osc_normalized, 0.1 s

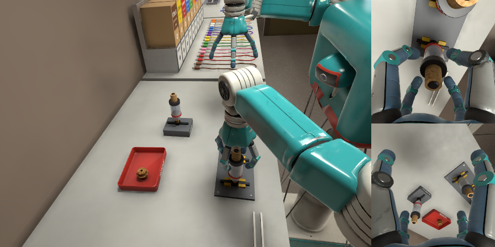R 417 -48 256, 0 0 -100, 0 100 0, 126, tips 0 -73 123, 72 0 123, 0 72 123, -72 0 123. L 405 287 118, 0 0 -100, -54 -84 0, 56, tips 0 34 123, 34 0 123, 0 -35 123, -34 0 123. Base. Camera 425 689 564, 19 -76 -63, -98 -16 -10

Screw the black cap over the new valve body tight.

[0.000, 0.000, 0.000, 0.000, 0.000, 0.000, -1.00, 0.000, 0.000, 0.000, 0.000, 0.000, 0.000, 0.000, 0.000, 0.000, 0.000, 0.000, 0.000, -0.001, 0.004, -0.001, -0.001, 0.001, 0.321, 0.12, 0.000, 0.000, 0.000, 0.000, 0.000, 0.000, 0.000, 0.000, 0.000, 0.000, 0.000, 0.000, 0.000, 0.000, 0.000]
